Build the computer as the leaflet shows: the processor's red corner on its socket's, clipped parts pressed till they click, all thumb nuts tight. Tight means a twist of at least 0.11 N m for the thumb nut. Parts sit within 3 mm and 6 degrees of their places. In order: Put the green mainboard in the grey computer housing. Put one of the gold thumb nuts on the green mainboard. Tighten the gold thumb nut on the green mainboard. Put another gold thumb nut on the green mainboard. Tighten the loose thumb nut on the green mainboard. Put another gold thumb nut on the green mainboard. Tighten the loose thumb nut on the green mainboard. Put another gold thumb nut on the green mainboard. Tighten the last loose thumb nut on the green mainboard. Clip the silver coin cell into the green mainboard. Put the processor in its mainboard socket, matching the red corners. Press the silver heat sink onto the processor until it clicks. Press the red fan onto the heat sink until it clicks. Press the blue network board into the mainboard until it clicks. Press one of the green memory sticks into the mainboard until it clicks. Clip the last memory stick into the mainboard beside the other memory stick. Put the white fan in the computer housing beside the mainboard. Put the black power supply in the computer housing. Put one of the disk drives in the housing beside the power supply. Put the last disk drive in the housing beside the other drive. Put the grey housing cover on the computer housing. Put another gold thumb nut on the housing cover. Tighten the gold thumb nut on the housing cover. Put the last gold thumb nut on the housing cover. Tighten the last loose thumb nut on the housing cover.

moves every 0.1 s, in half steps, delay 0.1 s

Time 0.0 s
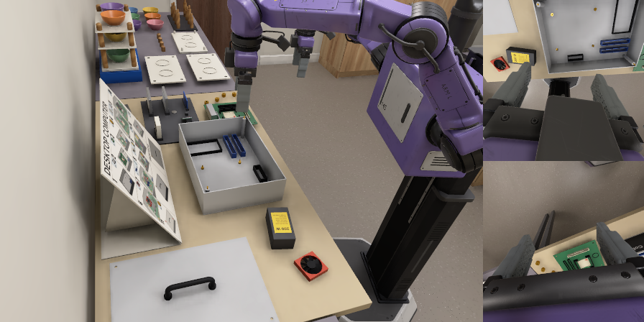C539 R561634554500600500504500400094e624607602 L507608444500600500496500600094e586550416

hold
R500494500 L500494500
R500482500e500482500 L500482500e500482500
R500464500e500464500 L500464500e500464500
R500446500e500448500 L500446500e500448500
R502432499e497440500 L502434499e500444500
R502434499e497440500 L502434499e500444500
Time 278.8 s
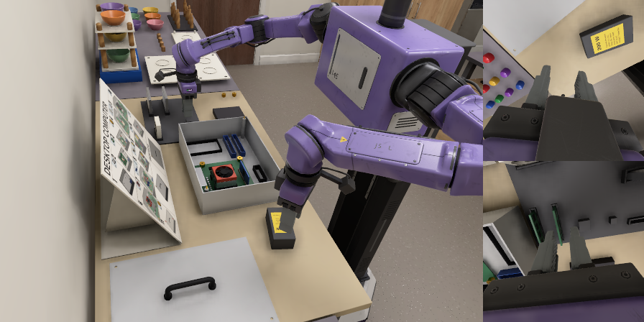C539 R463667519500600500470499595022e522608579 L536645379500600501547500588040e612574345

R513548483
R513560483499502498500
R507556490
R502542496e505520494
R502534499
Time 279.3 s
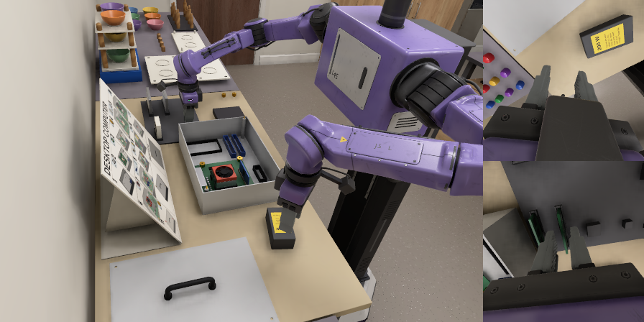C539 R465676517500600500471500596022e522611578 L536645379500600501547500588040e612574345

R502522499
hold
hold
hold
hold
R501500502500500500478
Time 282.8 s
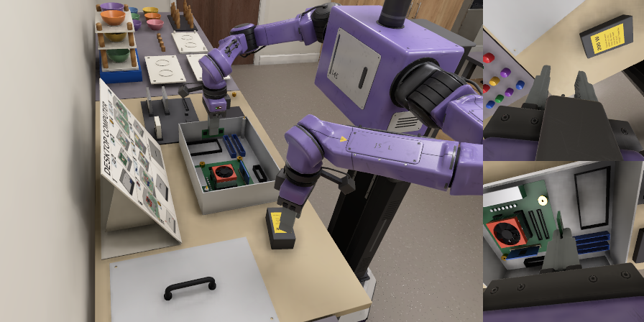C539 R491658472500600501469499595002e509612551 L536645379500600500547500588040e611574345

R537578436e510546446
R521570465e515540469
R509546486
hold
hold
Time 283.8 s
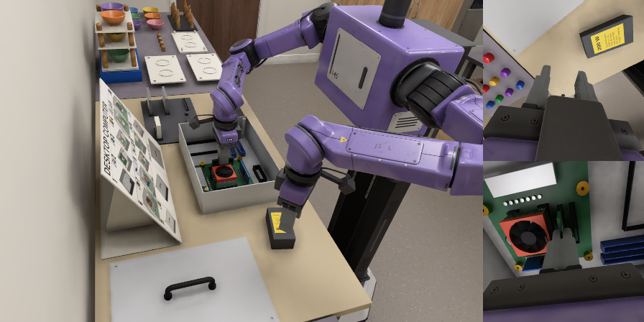C539 R497674461500600500469500595002e511620544 L536645379500600501547500588040e611574345

hold
hold
hold
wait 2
R501504502
R501512502
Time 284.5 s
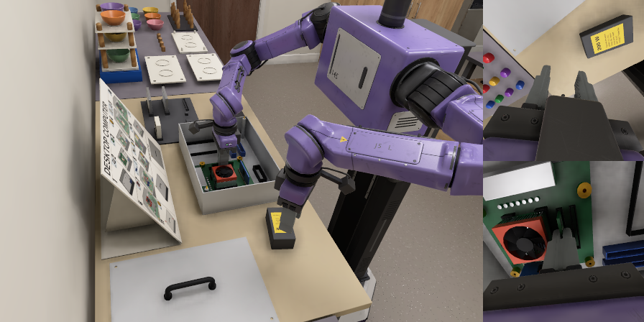C539 R497676461500600500469500595002e512621544 L536645379500600501547500588040e611574345

R501522502e507514500
Re509514499
R500512500
hold
hold
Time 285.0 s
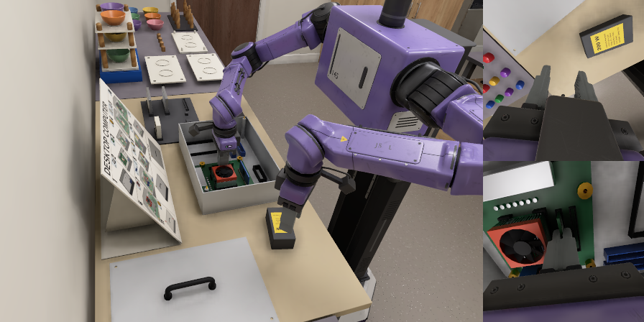C539 R497678461500600500469500595002e513622544 L536645379500600500547500588040e611573345

hold
R500502500
R500496500
hold
hold
R500498500
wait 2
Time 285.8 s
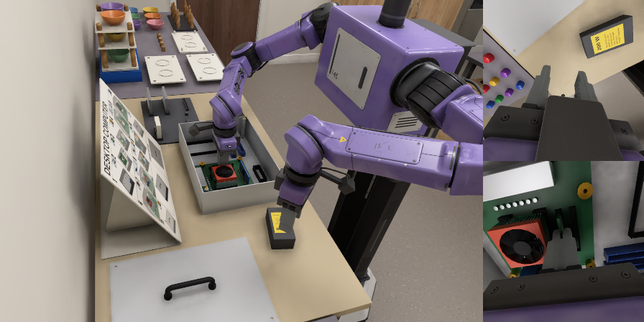C539 R497678461500600500469500595002e512622544 L536645379500600501547500588040e611574345

R500498500500500500515
R500500500500500500509
hold
hold
hold
hold
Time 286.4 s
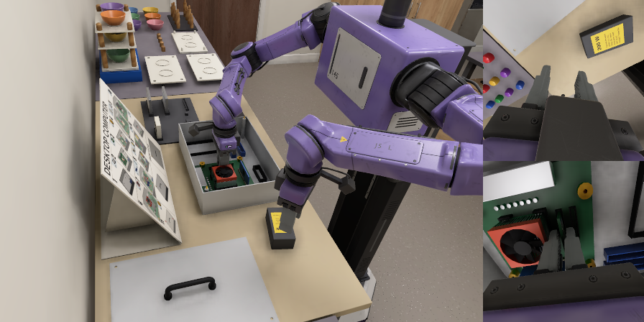C539 R497678461500600500469500595011e512622544 L536645379500600501547500588040e611574345

R498478501
R496452505
R487418519e481462521
R478400538e481452536
R463400564e488450558
R449412589500500500511e497450574
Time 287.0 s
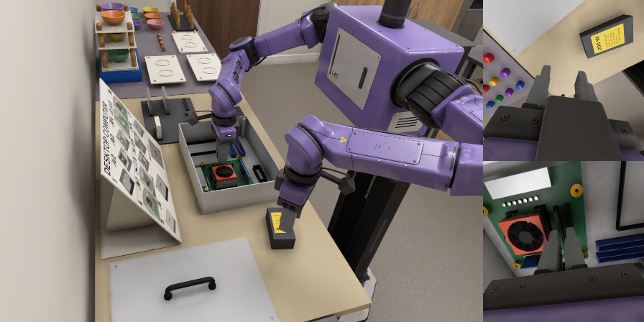C539 R495665465500600500469500595011e509615549 L536645379500600501547500588040e611574345

R438438609e509460587
R431460619e520466592
R427480624e529476588
R427492627e534482581
R425498628502502499500e537486575
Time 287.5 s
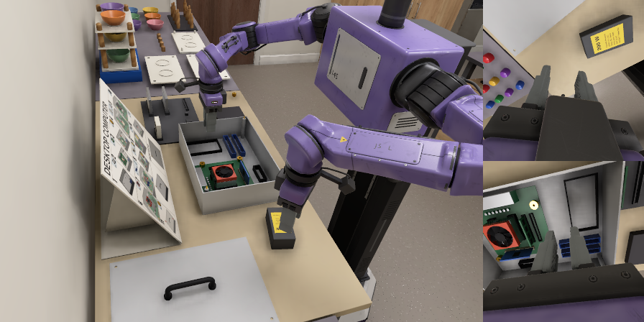C539 R482655487500600499469500595022e513608566 L536645379500600501547500588040e612574345

R427506624
R437530607
R452556584
R472570550
R486566525e515522507
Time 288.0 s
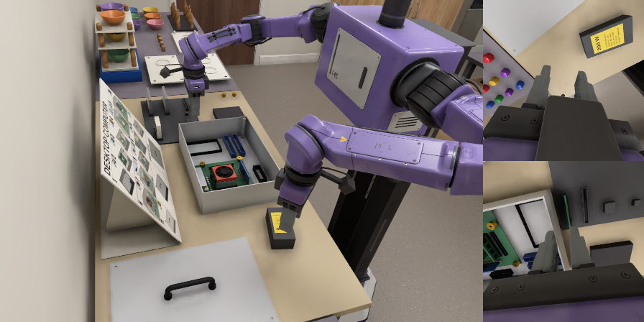C539 R469660509501600500470500595022e519608576 L536645379500600501547500588040e612574345

R496544508e510520500
hold
hold
R500502500
hold
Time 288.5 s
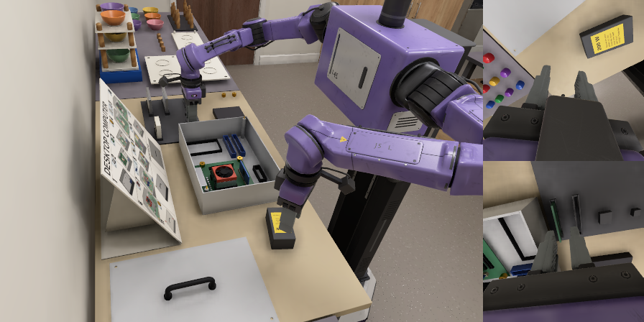C539 R468667511500600500470500595022e520610576 L536645379500600500547500588040e611573345

hold
R499500488500500500492
R499500478
R498498477
hold
hold
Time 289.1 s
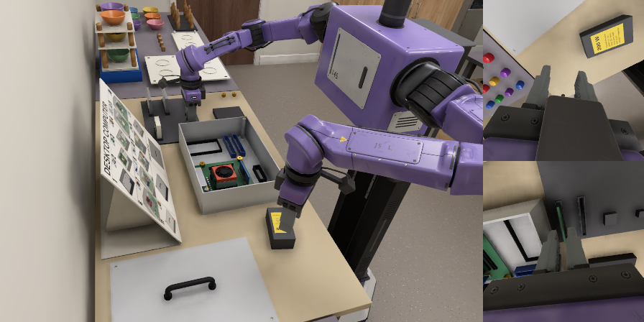C539 R468667508500600500470500595014e519611574 L536645379500600501547500588040e611573345

hold
hold
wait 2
R503526500
R504548502
R504560502e510526497
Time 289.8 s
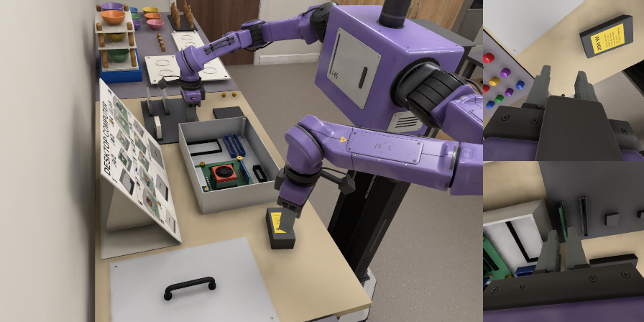C539 R468670507500600500470500595014e519612574 L536645379500600501547500588040e611573345

R501554502
R501544502
R502534499
hold
R502510499
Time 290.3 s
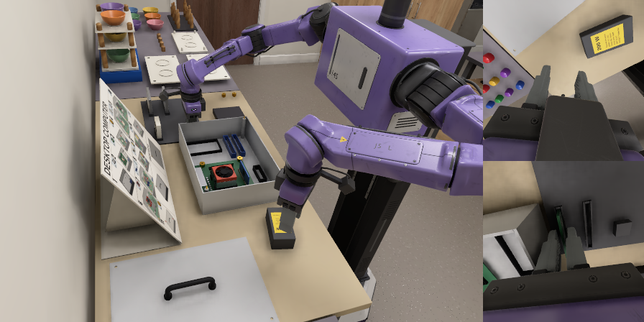C539 R468679508500600500470500595014e520615573 L536645379500600501547500588040e612574345

hold
hold
hold
R500500500500500500486
hold
hold
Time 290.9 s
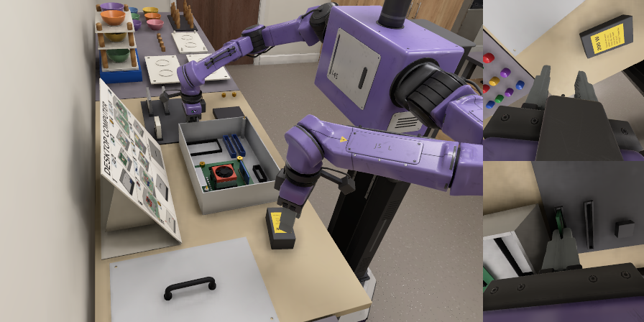C539 R468680508500600500470500595002e520616573 L536645379500600501547500588040e612574345

hold
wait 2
R500478500
R500456500
R498440501
R501442502e496482508
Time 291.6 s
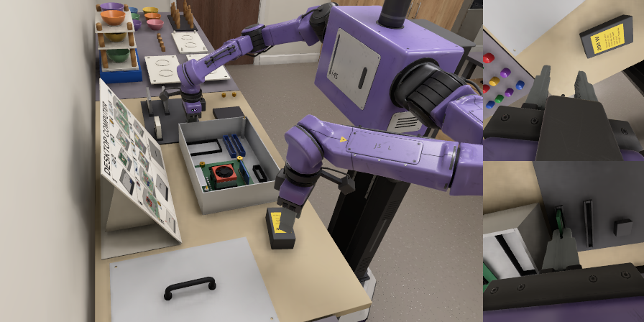C539 R468676507500600500470500595002e520613574 L536645379500600501547500588040e612574345

R500458500
R500478500500500500500
R500492500
hold
hold
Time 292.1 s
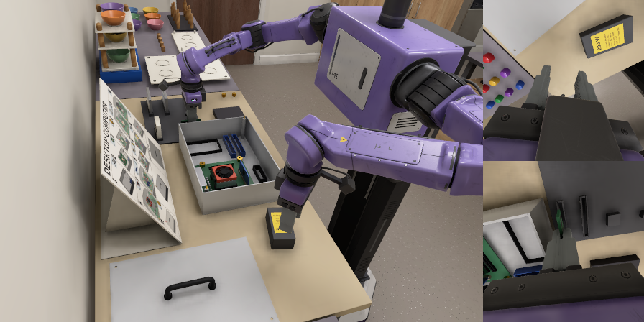C539 R468669508500600500470500595002e519612574 L536645379500600501547500588040e612574345

hold
R500478500
R500454500
R502420496
R509402489e486464501
R528412457e479474485
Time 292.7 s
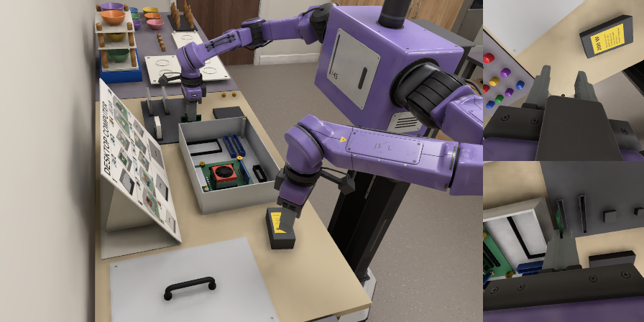C539 R469661507500600500470500595002e518607575 L536645379500600501547500588040e612574345

R549438425e474488467
R566470397e468502449
R574488387e465506439
R576500383e467512430
R577508385e468514422
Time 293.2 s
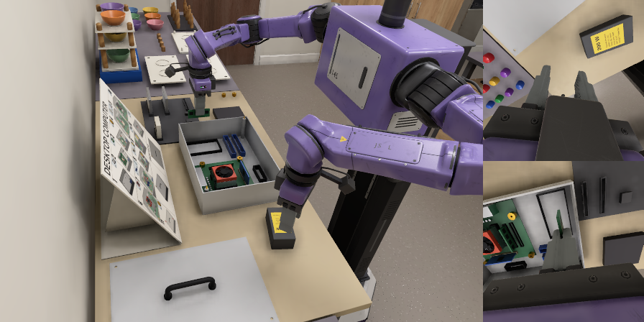C539 R479651491500600500470500595002e512607566 L536645379500600500547500588040e611574345

R575524389e476526419
R571544394
R560570412
R545588433
R528588460e515550467
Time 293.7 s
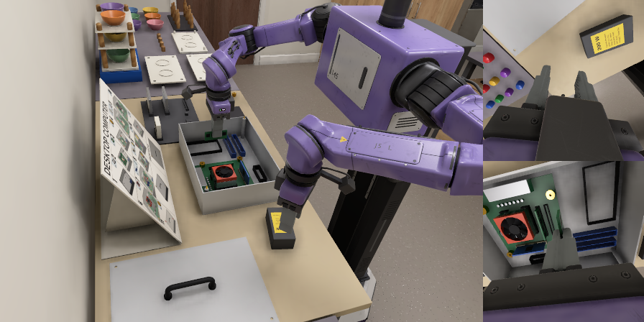C539 R494659470500600501470499595002e509613551 L536645379500600500547500588040e611574345

R513572481e517544483
R504546495
hold
hold
R500502500
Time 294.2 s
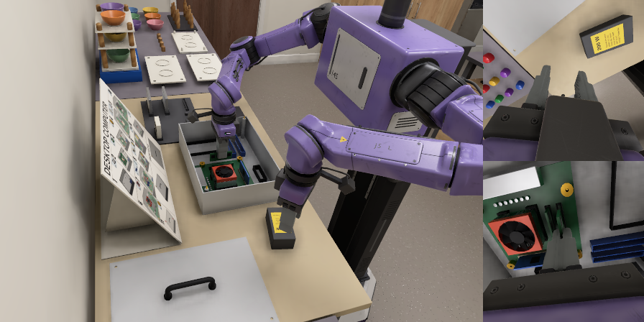C539 R496670466500600500470500595002e511619549 L536645379500600500547500588040e612574345

hold
hold
R500514500500498500500
R500528500
R500530500
hold
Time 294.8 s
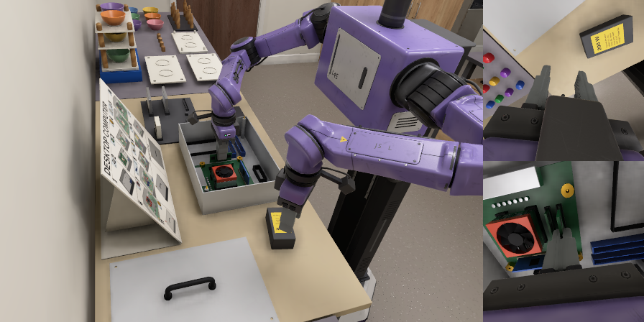C539 R496673466500600500469500595002e512620548 L536645379500600501547500588040e612574345

hold
hold
hold
R501502502
R501504502
R501512502
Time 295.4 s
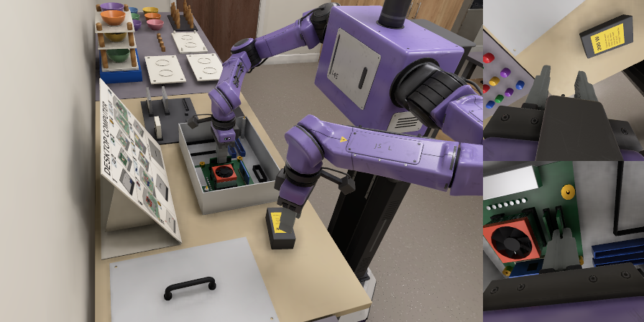C539 R496675466500600500469500595002e512620548 L536645379500600501547500588040e612574345

R500520500
R500520500
hold
hold
hold
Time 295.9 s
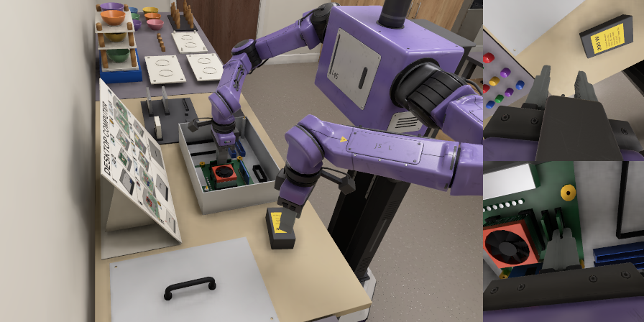C539 R496678466500600500469500595002e513621548 L536645379500600501547500588040e612574345

hold
R500498500e504506499
R500496500
hold
R500498500
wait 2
R500486500
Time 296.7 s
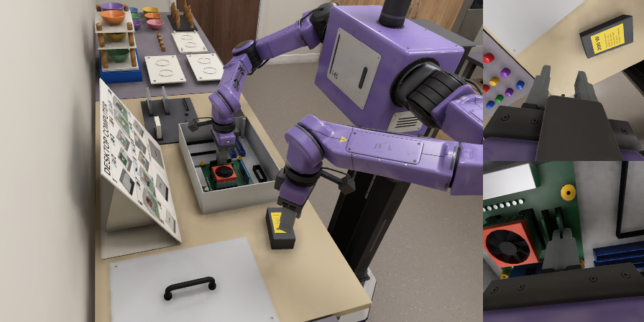C539 R496677466500600500469500595002e513622548 L536645379500600501547500588040e611574345

R500472500
R498460501
R500460500
R500472500
R500484500
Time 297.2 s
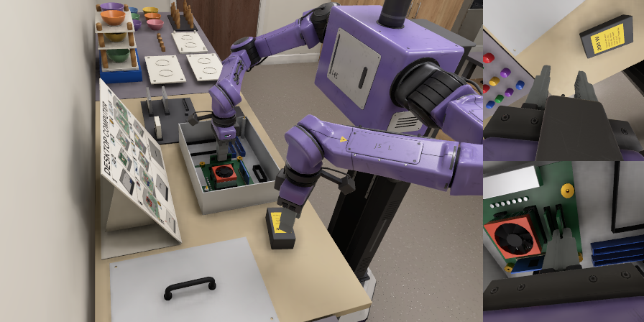C539 R496671466500600500469500595002e511619549 L536645379500600501547500588040e611574345

hold
hold
hold
R499516498e508514497
R499530498e509520496
R499530498e509520496
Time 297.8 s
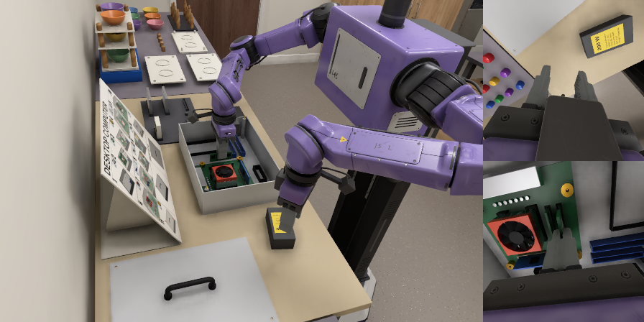C539 R496671466500600500469500595002e512620548 L536645379500600500547500588040e611574345

R497520500
hold
hold
hold
R501500502
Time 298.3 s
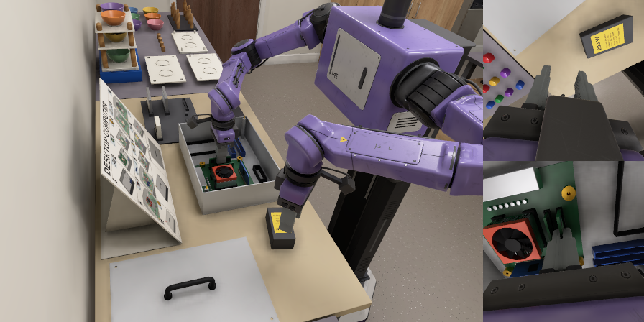C539 R496675466500600500469500595002e512621548 L536645379500600501547500588040e612574345

R501502502
R501508502
R501512502
R500518500
R500518500
R500514500
hold
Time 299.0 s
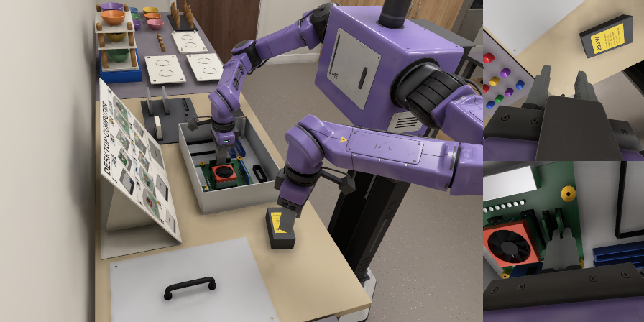C539 R496677466499600500469500595002e513622548 L536645379500600500547500588040e612574345

hold
hold
R501502502
R501496502
hold
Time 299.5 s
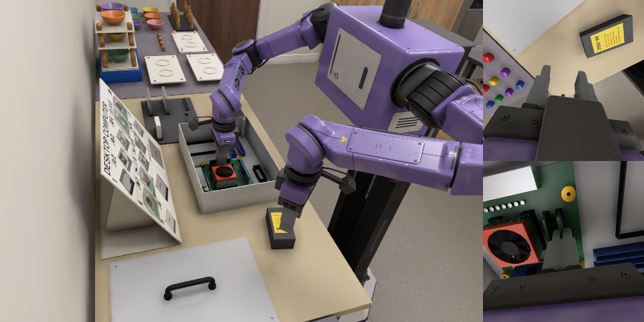C539 R496677466499600499469500595002e513622548 L537645379500600500547500588040e612574345

R500498500
hold
hold
hold
R500500500
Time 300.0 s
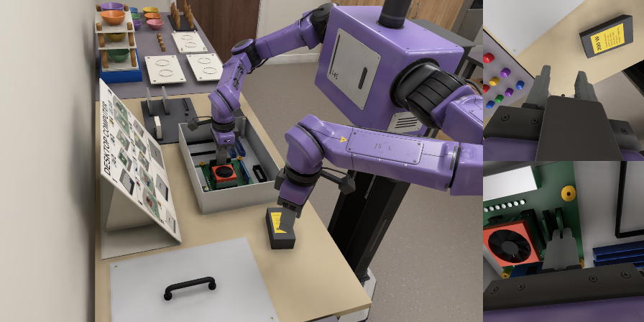C539 R496677466500600500469500595002e512621548 L536645379500600501547500588040e612574345

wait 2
R500486500
R500474500e497494500
R500466500
R500466500
R500476500
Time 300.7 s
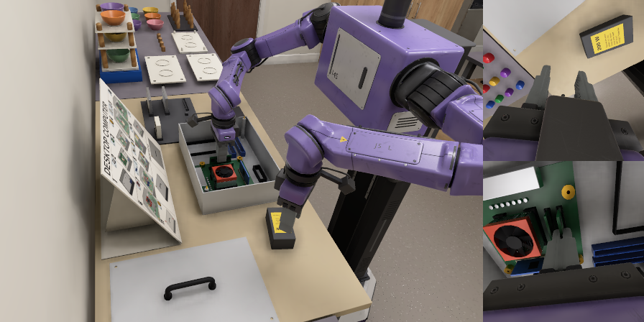C539 R496672466500600500469500595002e512620548 L536645379500600501547500588040e611574345

hold
R500496500
hold
hold
R501518502498500504500
R500532503497502507500
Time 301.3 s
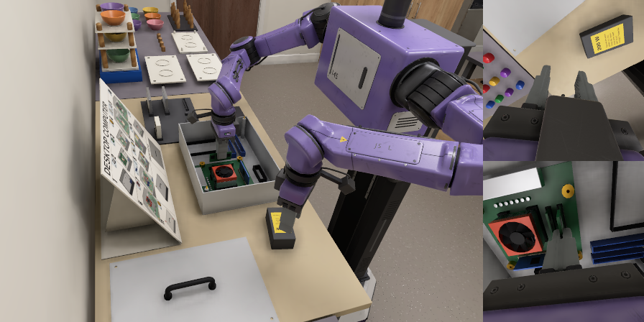C539 R496671466499600500469500595002e511619548 L536645379500600501547500588040e611574345

R501534502
R498520501
R500508500500500503500
hold
hold
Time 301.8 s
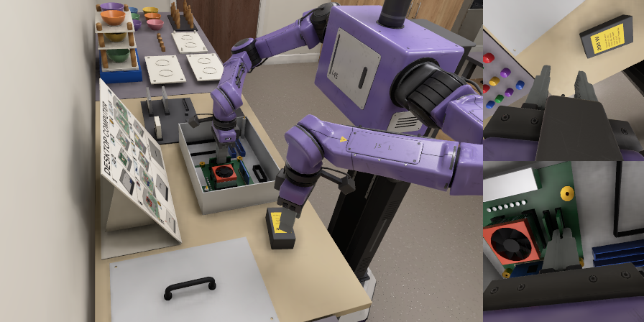C539 R496675466496600499470500595002e512621549 L536645379500600501547500588040e612574345

hold
R500502500
hold
R500508500e506510498
R500514500
R500518500
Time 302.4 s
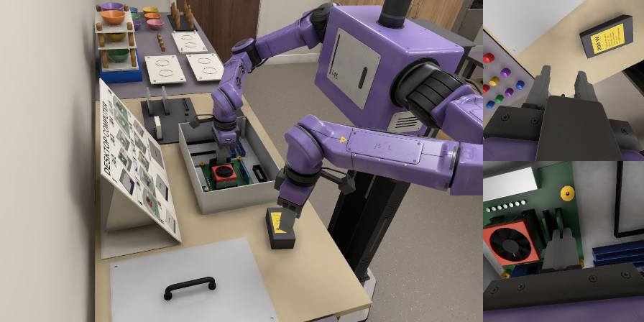C539 R496676466497600499470500595002e513622549 L536645379500600501547500588040e611574345

R500520500
hold
hold
R501514502
hold
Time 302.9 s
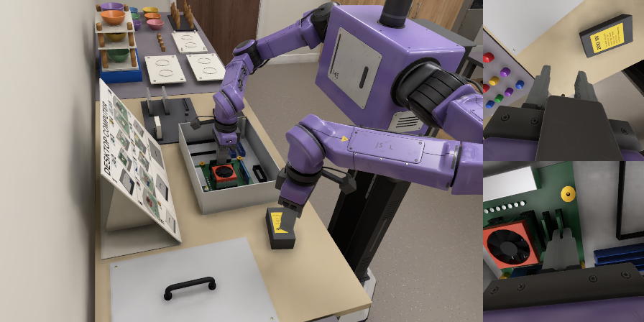C539 R496677466494600498470500595002e514622549 L537645379500600500547500588040e611574345

hold
R501504502
R501496502
hold
hold
hold
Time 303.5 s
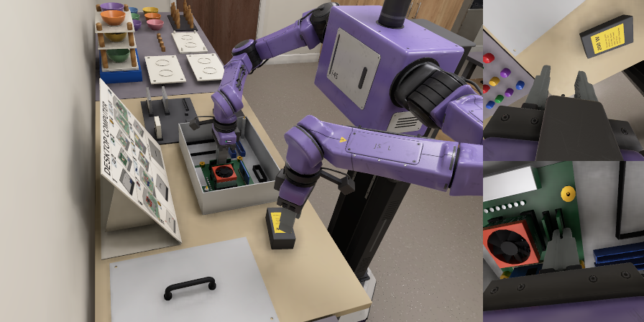C539 R496677466496600499470500595002e513622549 L536645379500600501547500588040e611574345

hold
hold
R499488498
R499476498e496494501
R500466500e494490502
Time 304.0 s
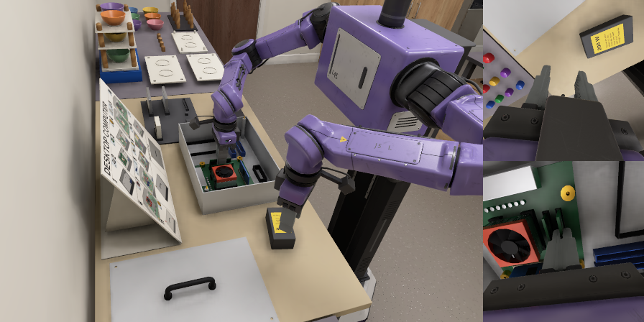C539 R496675466496600499470500595002e513621549 L536645379500600501547500588040e611574345

R501466502
R501476502
hold
R498496501
hold
